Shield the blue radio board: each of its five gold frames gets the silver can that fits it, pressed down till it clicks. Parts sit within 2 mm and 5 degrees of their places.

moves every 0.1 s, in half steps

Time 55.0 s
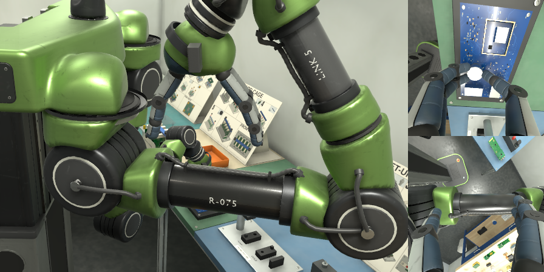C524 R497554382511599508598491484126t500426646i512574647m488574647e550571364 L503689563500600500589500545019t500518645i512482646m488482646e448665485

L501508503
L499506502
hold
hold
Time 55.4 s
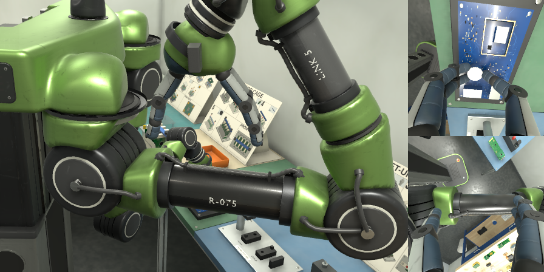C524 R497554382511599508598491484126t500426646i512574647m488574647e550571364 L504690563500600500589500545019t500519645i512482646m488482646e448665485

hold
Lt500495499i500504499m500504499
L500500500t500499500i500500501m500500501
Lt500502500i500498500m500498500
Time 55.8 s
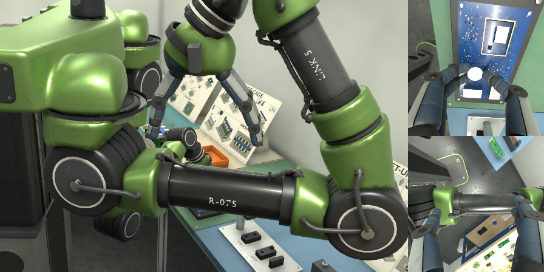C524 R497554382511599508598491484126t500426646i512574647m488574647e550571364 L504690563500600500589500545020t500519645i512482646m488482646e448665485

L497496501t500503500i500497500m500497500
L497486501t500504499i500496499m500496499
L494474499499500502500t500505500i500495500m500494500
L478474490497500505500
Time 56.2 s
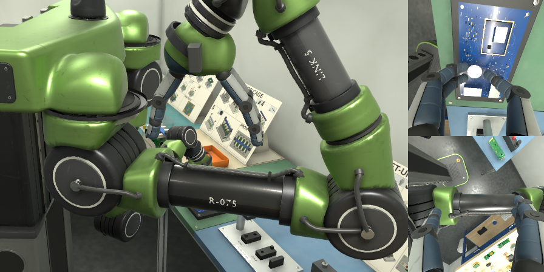C524 R497554382511599508598491484126t500426646i512574647m488574647e550571364 L503689563500600500589500545028t500523645i512478646m488478646e448665486

L462482482497500507500
L458496482495500506500t500502500
L469508487i500499501
L481514493498500504500
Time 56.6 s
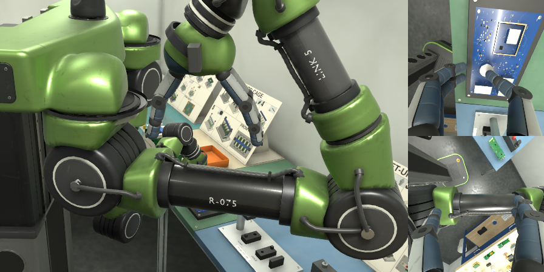C524 R497554382511599508598491484126t500426646i512574647m488574647e550571364 L498687560496600498589504545034t500526645i512475646m488475646e448664483

L493518497
L496520498
L496522498t500500501
L496522500
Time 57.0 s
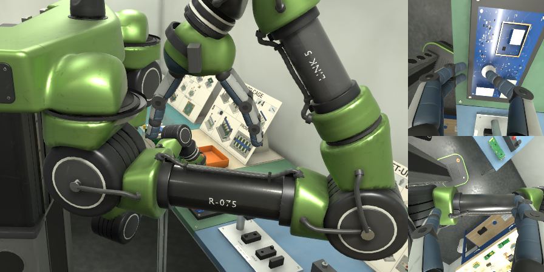C524 R497554382511599508598491484126t500426646i512574647m488574647e550571364 L497688560496600499589504545034t500526644i512474647m488475646e447664482

L496520500
L496510500t500501502
L496498498
L496490500
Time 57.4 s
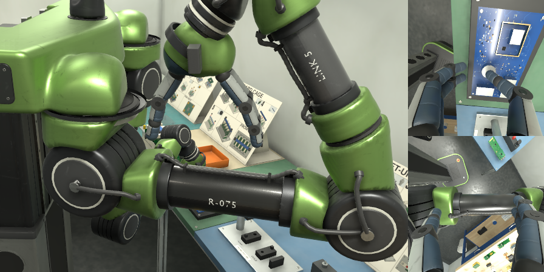C524 R497554382511599508598491484126t500426646i512574647m488574647e550571364 L497688560497600499589503545034t500526645i512474647m488475646e447664482

L497484501t500501502
hold
Lt500500499
hold
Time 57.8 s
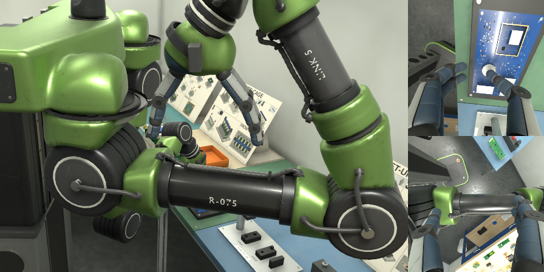C524 R497554382511599508598491484126t500426646i512574647m488574647e550571364 L497686560495600498589505545035t500527647i512474647m488475646e448664483

hold
hold
hold
L504484500504504497500t500508500i500492500m500491500
L513470502509508495500t500517500i500483500m500483500
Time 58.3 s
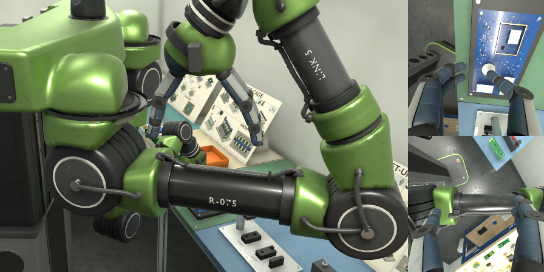C524 R497553382511599508598491484126t500426646i512574647m488574647e550571364 L498685560496600499590504544042t500530645i512471647m488471647e448664484

L527462504516518494500t500519500i500480500m500480500
L539466508523526493500
L550474511525534494500
L558482513525538494500
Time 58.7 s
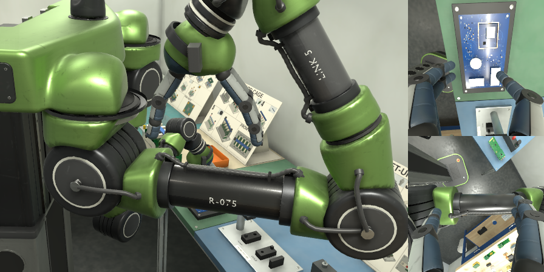C524 R497554382511599508598491484126t500426646i512574647m488574647e550571364 L505679562499599512595497530075t500547645i512454647m488455647e448665485

L566486514524542496500
L568490515523544498500
L572494517521546499500
L574496518519546502500
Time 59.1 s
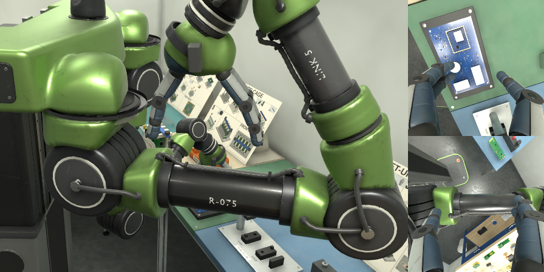C524 R497554382511599508598491484126t500426646i512574647m488574647e550571364 L515678564504597523600494507076t500547645i512454647m488454647e449665490

L574498521515546505500
L576500521514548507500
L576498521511548505500
L575496519507548503500
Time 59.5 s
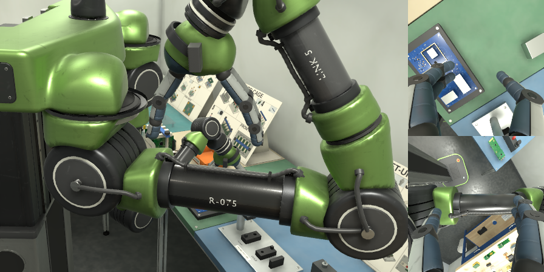C524 R497554382511599508598491484126t500426646i512574647m488574647e550571364 L530678568508595530597499476076t500547645i512454647m488454647e456666498

L575496519504548502500
L574498518503550499500
L573500520498550499500
L573502520496550498500
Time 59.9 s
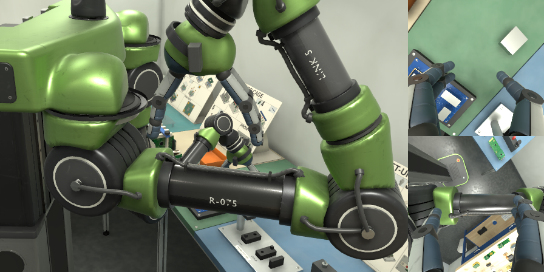C524 R497553382511599508598491484126t500426646i512574647m488574647e550571364 L542678571516595528587500450076t500547645i512454647m488454647e464665508

L572502521495550497500
L573504520495550497500
L574504521496550500500
L575506519496550500500
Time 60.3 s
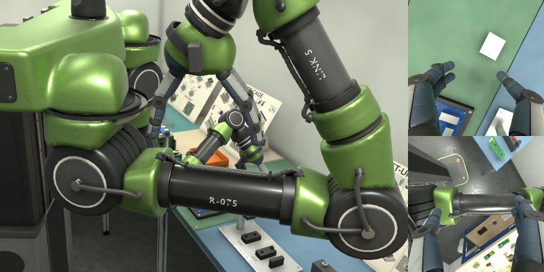C524 R497553382511599508598491484126t500426646i512574647m488574647e550571364 L555679575523595519569498427076t500547645i512454647m488454647e474661518

L574508516497548501500
L570512516500546500500
L562520514502540501500
L551530514504534500500
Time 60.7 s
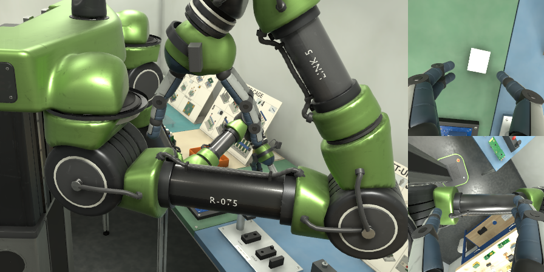C524 R497553382511599508598491484126t500427646i512574647m488574647e550571364 L567682577526596513548498412076t500547645i512454647m488454647e485656528

L536536509504524502500
L521536503
L509524500
L503512499501502498500
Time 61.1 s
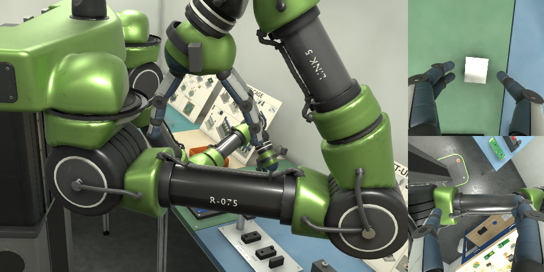C524 R497553382511599508598491484126t500427646i512574647m488574647e550571364 L571687578526596512541500409076t500547645i512454647m488454647e488654530

hold
L498500499
L498500499500500500500
hold
L498506499t500495500i500505500m500505500
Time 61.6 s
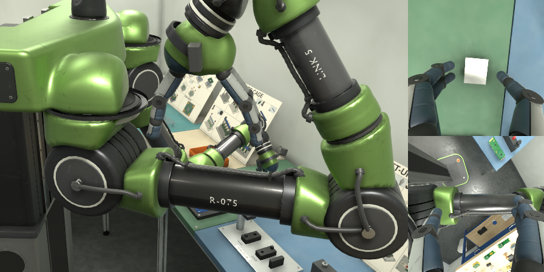C524 R497553382511599508598491484126t500427646i512574647m488574647e550571364 L571688578527596512540500408076t500547645i512454647m488454647e488654530

L496518498
L497528496t500495500m500505500
L497534496t500495500i500505500m500505500
L499528497t500495500i500505500m500505500
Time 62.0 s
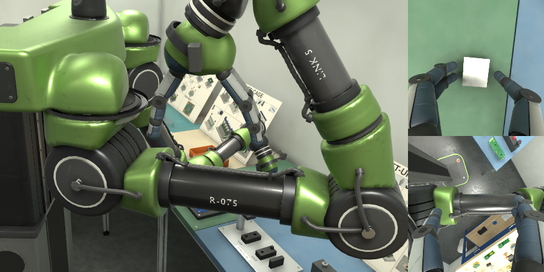C524 R497553382511599508598491484126t500427646i512574647m488574647e550571364 L571693578527596512540500408064t500541645i512460647m488460647e488654529

L498522499t500495500i500505500m500505500
L498512499t500495500i500505500m500505500
Lt500495500i500505500m500505500
Lt500495500i500505500
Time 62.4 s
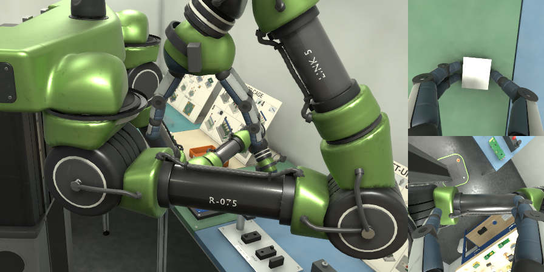C524 R497553382511599508598491484126t500427646i512574647m488574647e550571364 L571694578527595512540500408053t500535645i512465647m488463646e487654529

Lt500495500i500505500m500505500
Lt500495500i500505500
Lt500495500i500505500
Lt500501500i500501500
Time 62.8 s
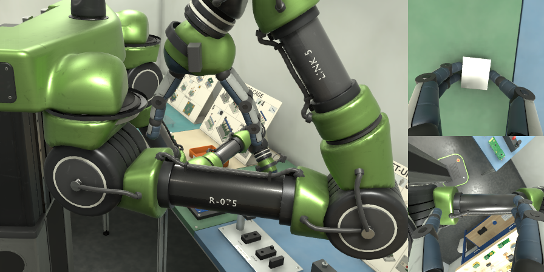C524 R497554382511599508598491484126t500426646i512574647m488574647e550571364 L571694578527596513540501408048t500531646i512468647m488463646e487655529

Lt500498499i500502499m500501500
Lt500494499i500505499m500505500
Lt500489497i500509498m500508499
Lt500489497i500510498m500510499
Li500511498
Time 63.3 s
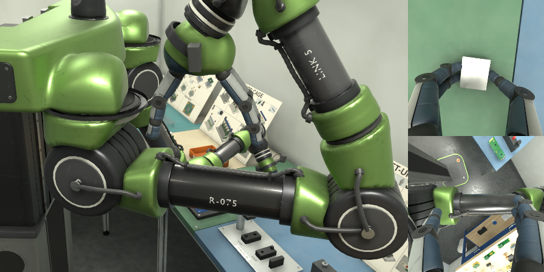C524 R497554382511599508598491484126t500427646i512574647m488574647e550571364 L571694578527596513540501408044t500528645i512468647m488466646e487655529

Lt500491498i500513497
Lm500506500
L497500496
L496482498498498499500
L492462498498494499500
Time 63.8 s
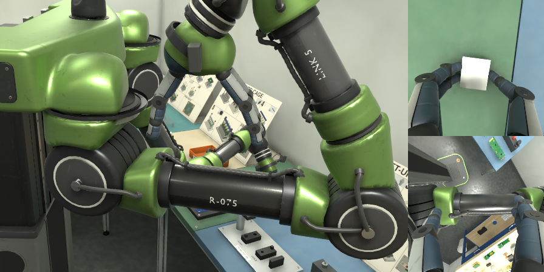C524 R497554382511599508598491484126t500427646i512574647m488574647e550571364 L571693578527596512541500409043t500528645i512469647m488467646e487655529

L478442500499484497500
L458436500499472497500
L443446499499462497500
L434458499499456497500
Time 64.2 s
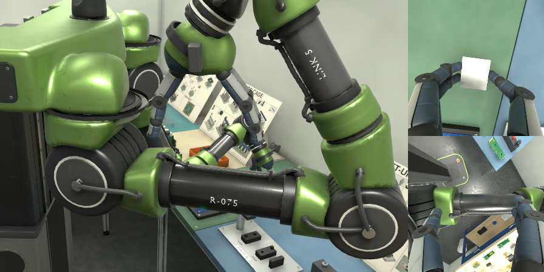C524 R497553382511599508598491484126t500427646i512574647m488574647e550570364 L564684578526595516555499416043t500528645i512469647m488467646e483657526

L430472497501452498500
L430480497503452499500
L430488497503452499500
L432490498503452499500
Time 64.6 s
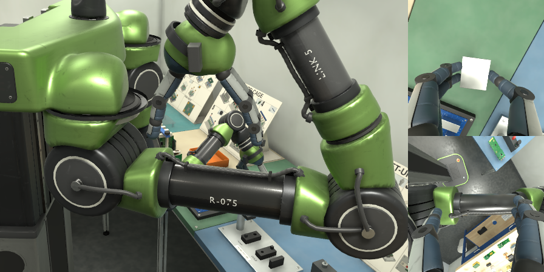C524 R497553382511599508598491484126t500427646i512574647m488574647e550571364 L553681578521595523576499435043t500528645i512469647m488467646e475661519

L431492500503452499500
L431492500503450499500
L431494500503450499500
L434494499502452501500
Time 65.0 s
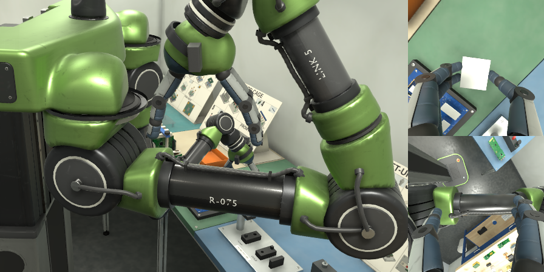C524 R497554382511599508598491484126t500427646i512574647m488574647e550571364 L542680579514595530591500459043t500528645i512469647m488467646e467664512

L434496499500452500500
L432496498498452499500
L429498499497452496500
L428500501496452494500
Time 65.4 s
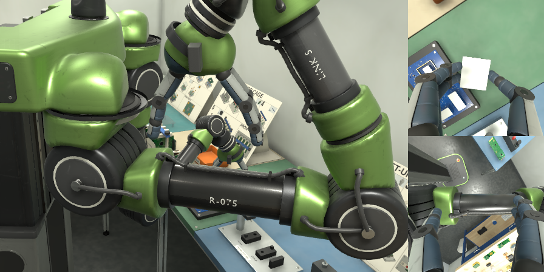C524 R497554382511599508598491484126t500426646i512574647m488574647e550571364 L530680579506595531599498485043t500528645i512469647m488467646e461665505

L428502501495452493500
L428502501494452495500
L428504501495452496500
L428506501496452498500
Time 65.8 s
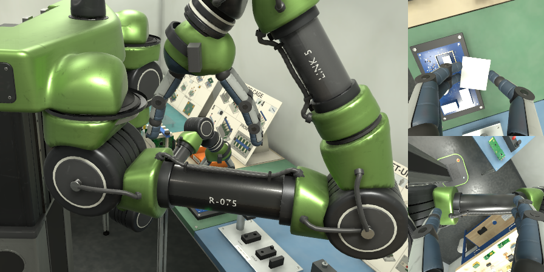C524 R497554382511599508598491484126t500426646i512574647m488574647e550571364 L518680579501596529599495513043t500528645i512469647m488467646e456666498

L430508502497452501500
L434510503498454504500
L441516503499458506500
L450520502501464507500
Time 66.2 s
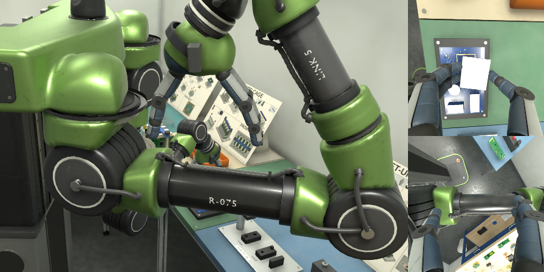C524 R497554382511599508598491484126t500426646i512574647m488574647e550571364 L508682579492596527592497538043t500528645i512469647m488467646e452666493

L464528500501474507500
L475530501499482506500
L487526500500490504500
L493518501
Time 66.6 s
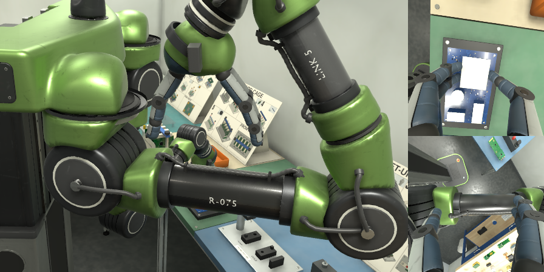C524 R497554382511599508598491484126t500426646i512574647m488574647e550571364 L504687579487596526588500547043t500528645i512469647m488467646e450665491

L496510500
hold
hold
L498500499
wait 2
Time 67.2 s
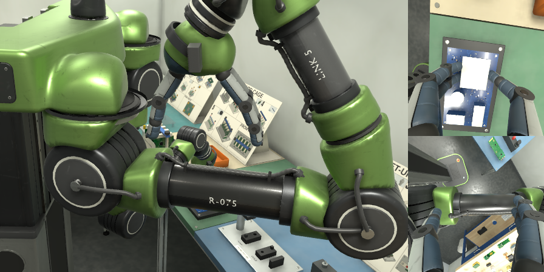C524 R497554382511599508598491484126t500426646i512574647m488574647e550571364 L504688579486596526588500548043t500528645i512469647m488467646e450665490

L500504500t500485496i500517496m500511498
L500508500t500478493i500522494m500516496
L500512500t500477493i500523494m500516496
L499512502t500476492m500517496
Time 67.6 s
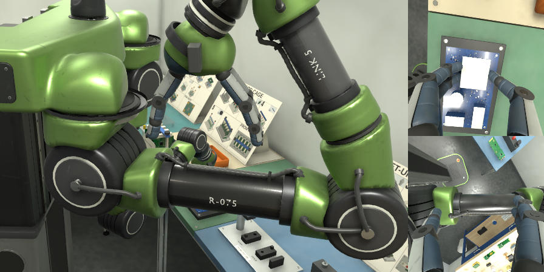C524 R497554382511599508598491484126t500426646i512574647m488574647e550571364 L504689579486596526588500548042t500528645i512469647m488468646e450665490

L497512501t500477492
L498512499i500523493
L498512499
L498516499
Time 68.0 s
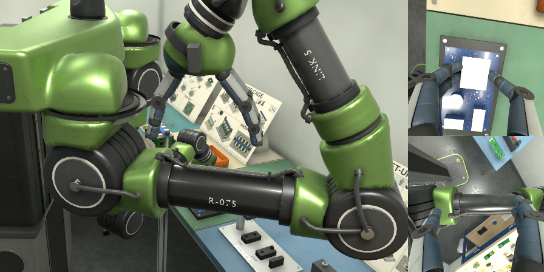C524 R497554382511599508598491484126t500426646i512574647m488574647e550571364 L504690579486595526588500548042t500528645i512469646m488468646e449665490

hold
hold
hold
L498508499t500479494i500520495m500514498
L498500499t500486496i500515497m500509499
